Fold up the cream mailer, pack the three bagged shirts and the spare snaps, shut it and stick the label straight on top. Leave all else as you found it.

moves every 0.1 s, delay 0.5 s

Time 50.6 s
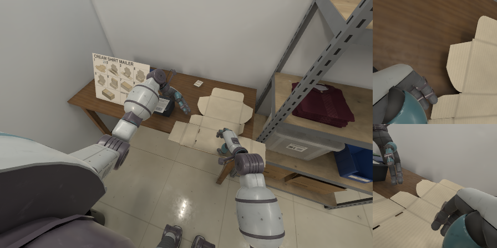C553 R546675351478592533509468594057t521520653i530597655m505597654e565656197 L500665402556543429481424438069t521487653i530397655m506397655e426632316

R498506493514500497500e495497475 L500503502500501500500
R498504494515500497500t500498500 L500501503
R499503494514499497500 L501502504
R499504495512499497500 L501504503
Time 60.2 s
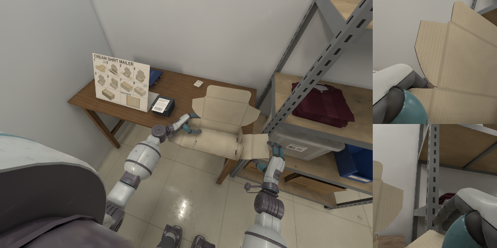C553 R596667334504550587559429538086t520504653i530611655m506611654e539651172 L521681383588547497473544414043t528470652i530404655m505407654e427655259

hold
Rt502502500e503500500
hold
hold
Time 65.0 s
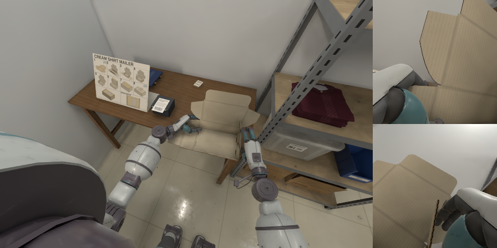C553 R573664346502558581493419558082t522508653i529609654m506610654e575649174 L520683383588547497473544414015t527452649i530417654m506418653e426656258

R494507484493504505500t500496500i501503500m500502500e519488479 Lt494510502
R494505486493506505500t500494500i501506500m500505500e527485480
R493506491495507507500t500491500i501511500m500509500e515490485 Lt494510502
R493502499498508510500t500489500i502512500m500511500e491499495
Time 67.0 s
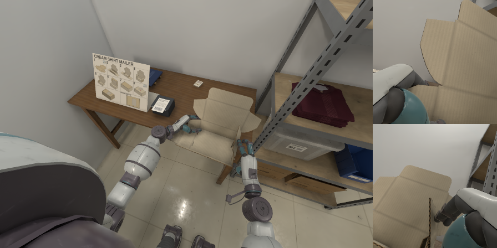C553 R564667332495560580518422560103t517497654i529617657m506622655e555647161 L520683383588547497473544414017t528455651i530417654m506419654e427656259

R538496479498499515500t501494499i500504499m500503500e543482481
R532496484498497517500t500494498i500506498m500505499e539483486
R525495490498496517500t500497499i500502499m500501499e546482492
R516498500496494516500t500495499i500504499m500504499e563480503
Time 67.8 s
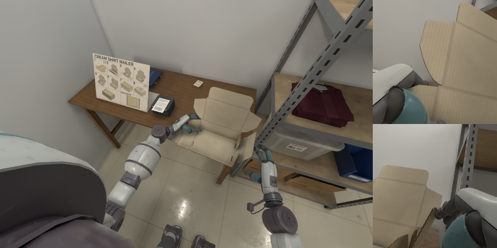C553 R582665322476561576537434565119t521487652i529627655m505629654e582637152 L521683383588547497473544414017t528455651i530417654m506419654e428655259

R499503516491492515500t500495498i501508496
R497504516490493514500t500499500i500504498
R497507517489493513500t500499499i500503498e556464547
R494510517488495510500t500501500i500500499m500501500e549466549
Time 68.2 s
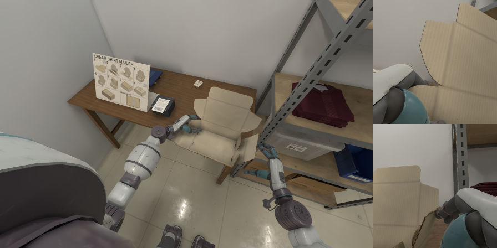C553 R581666326457561567542448574119t522484651i529630653m505631654e612627160 L520683383588547497473544414017t528455651i530416654m506419654e427656259

R493513517488498506500t500495497i500503497m500505497
R490517515487499505500t500492495i500507495m500508495
R487518516489499504500t500497498i500503498m500503498
R482522517492497504500t500497497i500505497m500504497e512493545
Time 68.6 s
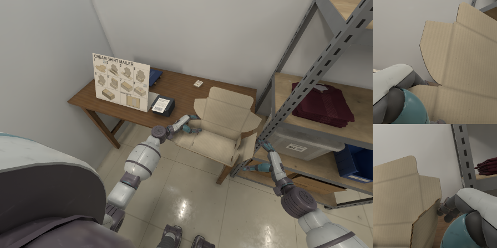C553 R579668334437558552543470585119t522482650i530636650m505633653e635615177 L520683383588547497473544414018t528456651i530416654m506419654e427656259

R480520514495496504500t503495496i501506495m500506496
R489510508t499491495i501510492m500509493
Rt501488493i500511491m500510492
Rt498489487i500509493m500511491
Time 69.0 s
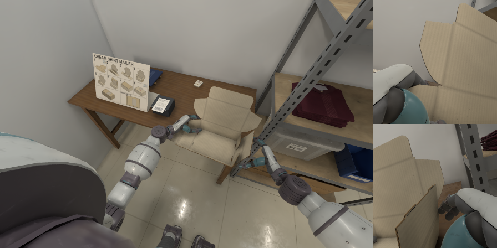C553 R574675339432560542544487589119t522476647i530641646m505639649e647607196 L520683383588547497473544414018t529456651i530416654m506419654e427656259

R500500501t500491488i500508493m501511490
Rt500494493i500507493m501508492
Rt503494495i500504495
R500501502t503494496i500501499m500502498
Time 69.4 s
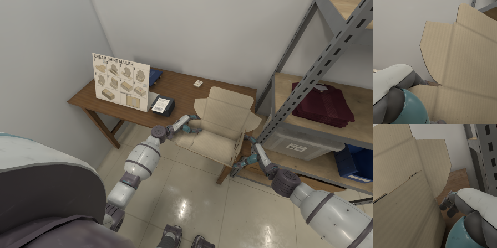C553 R570679342429559538541491591119t522464639i530653637m505650641e647607204 L520683383588547497473544414018t529456651i530416654m506419654e427656259

Rt503496497
hold
hold
R509488494501498504500
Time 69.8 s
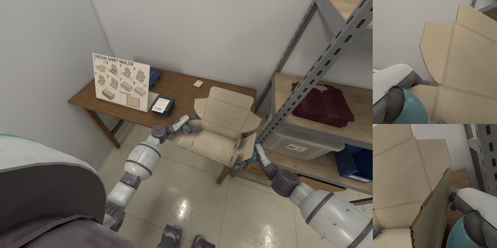C553 R570679342429560538541491591119t520457631i530660629m506660632e647607204 L520683383588547497473544414018t529456651i530416654m506419654e427656259

R518476489503496508500
R525470485504495510500
R524471485503494510500t500500499e498496469
R522473486503494509500t499500500e495500470
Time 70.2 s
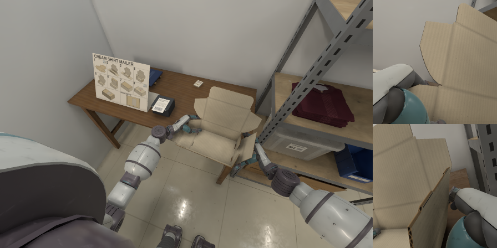C553 R570679342429559538541491591119t522455629i530660630m506660631e647607205 L520683383588547497473544414018t529456651i530416654m506419654e427656259

R519476486502493508500t499501500e491504472
R517477486502493508500e490506476
R516477487502493507500e490506480
R515478487502493507500e491506483
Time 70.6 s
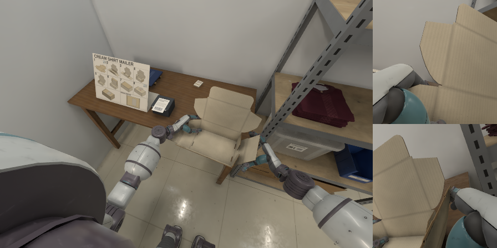C553 R579666336420548535535491593119t522455630i530660630m506660631e648603195 L520683383588547497473544414018t529456651i530416654m506419654e427656259

R514477489502493507500
R506479490501488504500
R497480492500483500500t501502501i500498502m500498502
R490480496500480497500t501506505i500495506m500495506
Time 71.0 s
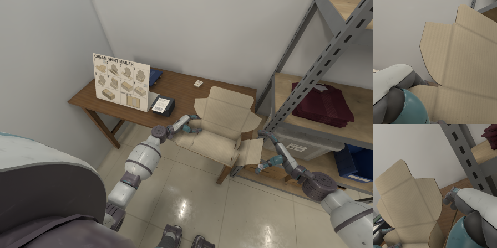C553 R585656330412539528527492596119t521456630i530660630m506660631e646604185 L520683383588547497473544414018t529456651i530416654m506419654e427656259

R485482500500479496500t501508509i500491508m500492508
R482487506500479496500t500510509i500490509m500490509
R480493513500480496500t500511508i500489509m500489509
R479499518502483493500t500510506i500489509m500489509e501509543
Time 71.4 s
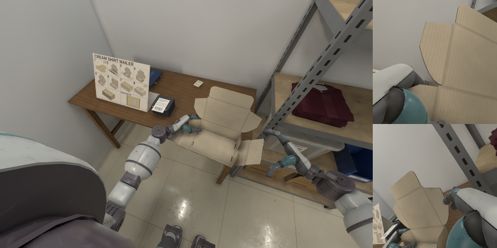C553 R587648326408535515513491599119t521457631i530660631m506660632e647602185 L520683383588547497473544414018t529456651i530416654m506419654e427656260

R480502521506487489500i500489508m500489508e500506539
R481503520509490486500i500489507m500489507
R481502519511493485500t500502501i500489506m500489506
R480503518512494484500t500502501i500489505m500489504
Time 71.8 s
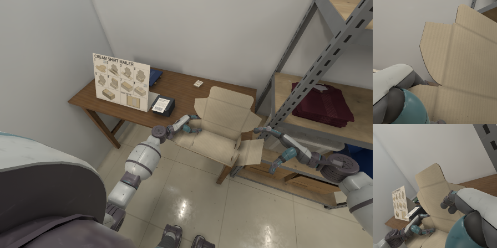C553 R580643326409540489484491598119t521468641i530648642m506649643e650602198 L520683383588547497473544414018t529456651i530416654m506419654e428656259

R480503518512494484500t500505503i500489503m500489502
R481503517512494484500t500508505i500489502m500489501
R481504517512494485500t500509505i500491500m500489500
R480504516512494484500t500510504i500492500m500490500
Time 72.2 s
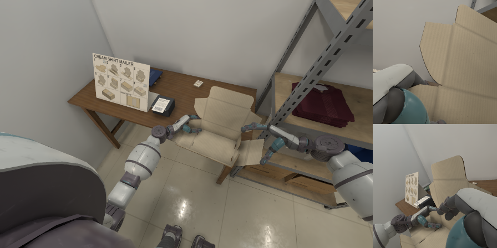C553 R572644334420557480467485593119t522476646i530635651m506635652e649604212 L520683383588547497473544414018t529456651i530416654m506419654e427656259

R479505515512494484500t500511503i500491500m500490500
R479504516512494484500t500510501i500490500m500490500
R480506516512494485500t500509500i500490500m500490500
R481508516512494485500t500509500i500496500m500495500e495501521
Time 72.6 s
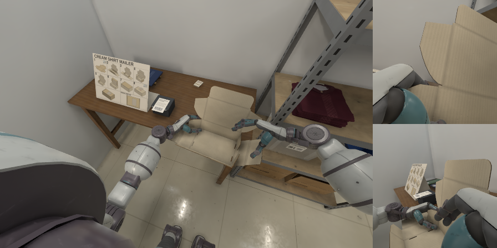C553 R564647342439578486453478585113t521485651i530618655m506618654e648605221 L520683383588547497473544414018t529456651i530416654m506419654e427656259

R484512514512494484500t500509500i500496500m500497500
R488515513512494484500t500510500
R491520511512494485500t500506500i500499500
R494522508512494485500t500507501i500494500m500496500
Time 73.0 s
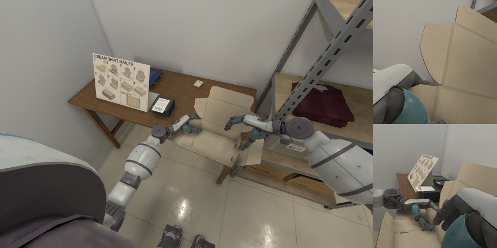C553 R556650348458591496440476577087t522498653i530606655m506606654e646606230 L520683383588547497473544414018t529456651i530416654m506419654e427656259

R497523506512494484500t500501500i500499500m500499500
R499524505512494484500t500503500
R500525504512494484500t500506500i500498500m500499500
R500526504512494484500t500500499i500501500m500501500
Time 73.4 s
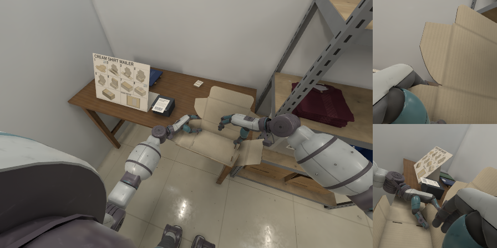C553 R553656354476597508430478568076t522508653i530604655m506604655e644608237 L520683383588547497473544414018t529456651i530416654m506419654e428656259

R500526503512494484500t500501500i500501500m499500500
R500527503512494485500t500499500i500503500m500501500
R500526502511494486500m500501500
R500525502507496490500
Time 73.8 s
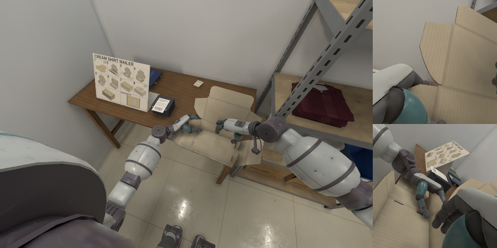C553 R553666357497597523420484558070t522512654i530602655m506603655e641611238 L520683383588547497473544414018t529456651i530416654m506419654e427656259

R500522501
R500519501
R500516500
R501513499
